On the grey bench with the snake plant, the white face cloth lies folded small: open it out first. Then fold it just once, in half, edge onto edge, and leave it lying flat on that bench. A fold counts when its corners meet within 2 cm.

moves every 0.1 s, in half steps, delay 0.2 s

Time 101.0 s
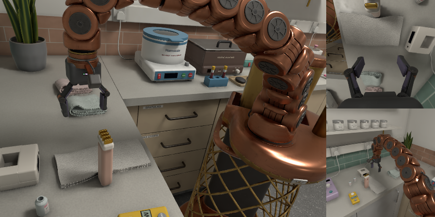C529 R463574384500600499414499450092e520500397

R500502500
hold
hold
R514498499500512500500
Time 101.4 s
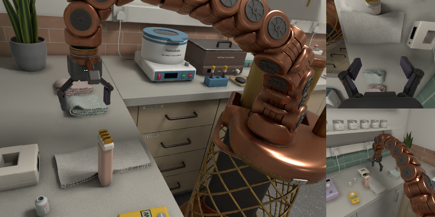C529 R463574385500600500413500451096e519500397

R534494502500528500500
R557492507500544500500
R569490510500558500500
R581488513500568500500
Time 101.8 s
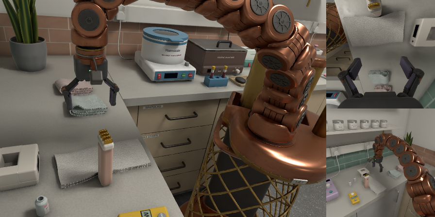C529 R472573386500600500404500472096e524495402

R589486512500576500500
R593484513498578499500
R594486511499578497500e560454539
R576488509499566497500e549462523
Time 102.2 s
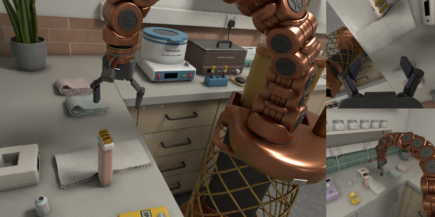C529 R488571388499600500402499519096e537486414

R556492509499548497500e536476515
R530496504499528497500e519490507
R511498502e505496503
Re497500501
